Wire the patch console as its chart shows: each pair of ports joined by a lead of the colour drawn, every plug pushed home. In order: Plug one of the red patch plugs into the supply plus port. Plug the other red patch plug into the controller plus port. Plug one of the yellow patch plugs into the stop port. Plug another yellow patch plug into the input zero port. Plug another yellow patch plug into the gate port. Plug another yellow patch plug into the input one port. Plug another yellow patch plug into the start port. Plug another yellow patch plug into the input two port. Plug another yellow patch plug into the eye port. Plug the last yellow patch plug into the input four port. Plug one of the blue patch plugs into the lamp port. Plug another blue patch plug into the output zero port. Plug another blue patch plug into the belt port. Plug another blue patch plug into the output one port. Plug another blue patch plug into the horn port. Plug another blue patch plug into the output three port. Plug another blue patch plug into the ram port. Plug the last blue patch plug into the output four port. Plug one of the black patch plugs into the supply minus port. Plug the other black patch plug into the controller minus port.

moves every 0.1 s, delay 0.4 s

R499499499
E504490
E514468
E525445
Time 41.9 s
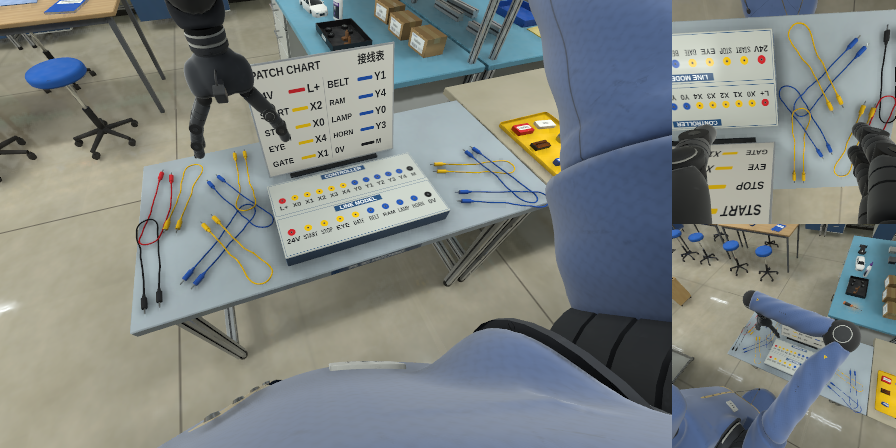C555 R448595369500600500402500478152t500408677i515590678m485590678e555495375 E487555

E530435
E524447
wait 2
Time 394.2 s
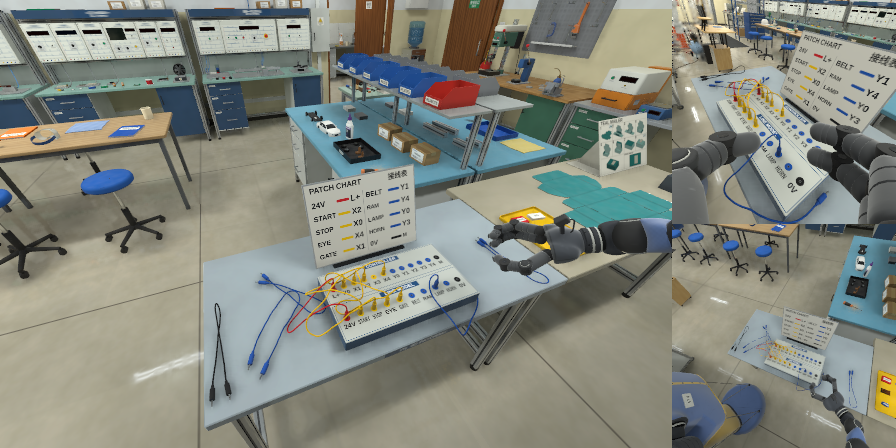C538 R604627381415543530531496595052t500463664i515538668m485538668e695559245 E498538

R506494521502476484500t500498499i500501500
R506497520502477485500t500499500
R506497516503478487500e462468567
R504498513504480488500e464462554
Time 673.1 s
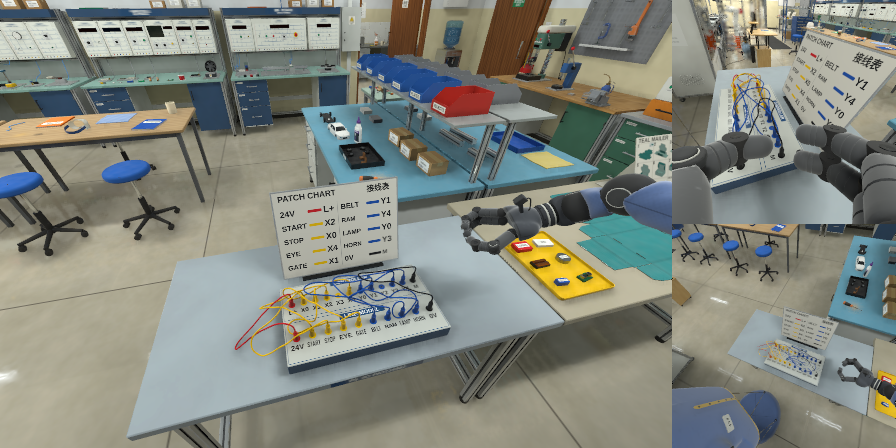C539 R593626390411544513514500599022t500477658i515521660m485522660e689566266 E508538

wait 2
R501497498t500491501i500509500m500509500
R504495498t500485504i500517506m500517506
R507492497t500482512i500520516m500520516
R510489497t500475517i500525516m500525516
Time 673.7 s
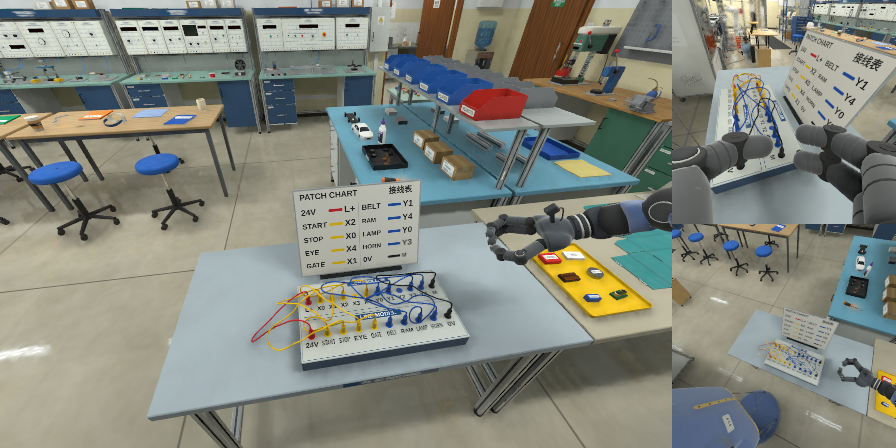C538 R602626385412544517519500598022t500477658i515521660m485522660e691566256 E511538

R514487497t500475513i500526511m500526511
R516486496t500474506i500527504m500527504
R515486496t500474501i500528501m500528501
R513487497t500473500i500523500m500523500
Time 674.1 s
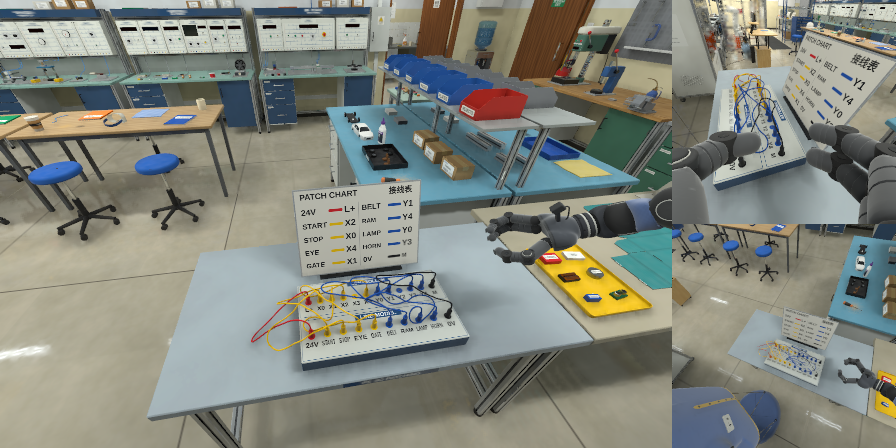C538 R604625385412544517520500598050t500464663i515536668m485536667e691565255 E511538

R508490497t500479501i500520500m500520500
R503493497i500513499
R500496498t500496500m500507499
Rt500496499m500502500
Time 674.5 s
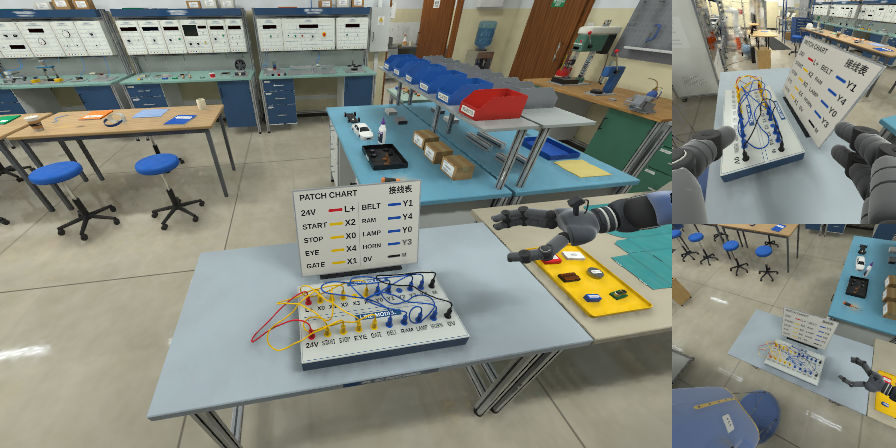C538 R612619383412544518520500598125t500427677i515574679m485574679e692563252 E511538

Rt500498499
hold
hold
hold
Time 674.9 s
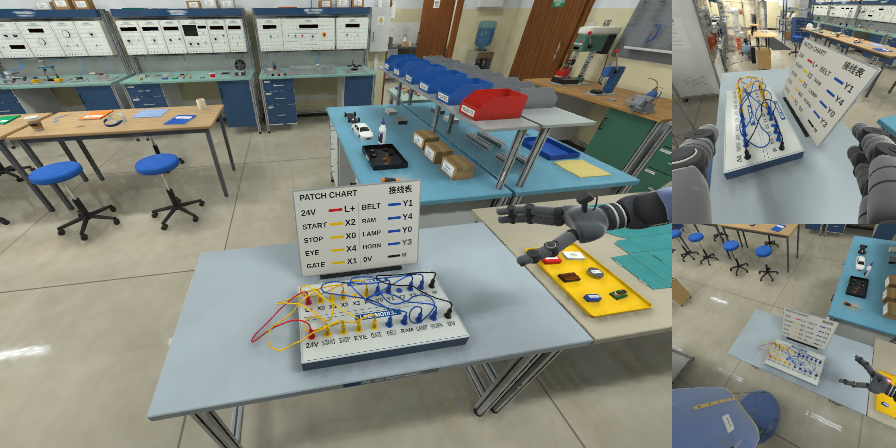C538 R614617383412544517520500598152t500410678i515590678m485590678e692562251 E511538

hold
hold
hold
hold
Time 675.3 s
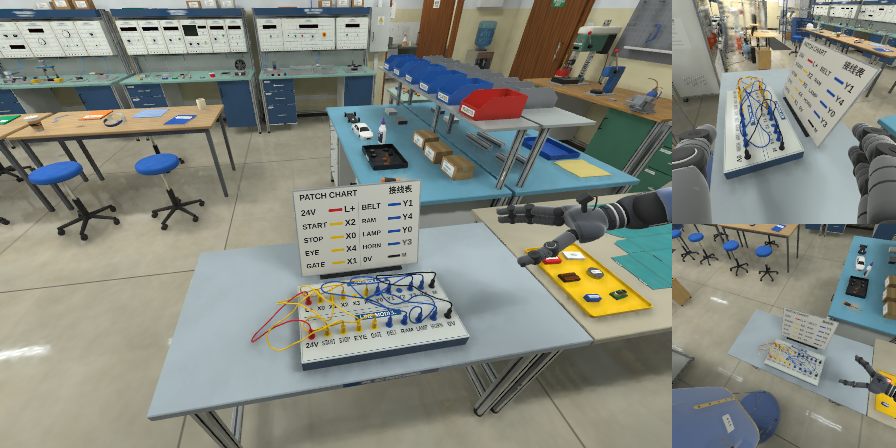C538 R614617383412544517519500598152t500408677i515590678m485591678e692562251 E511538

hold
hold
hold
hold
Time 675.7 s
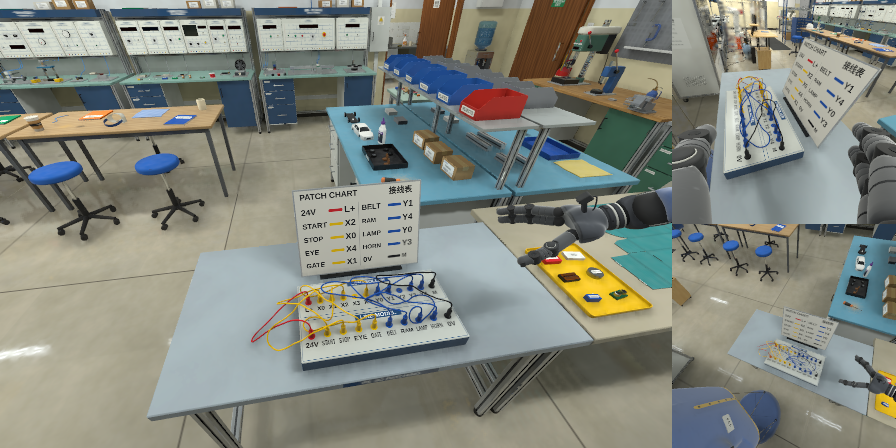C538 R614617383412544517519500598152t500408677i515590678m485591678e692562251 E511538

done
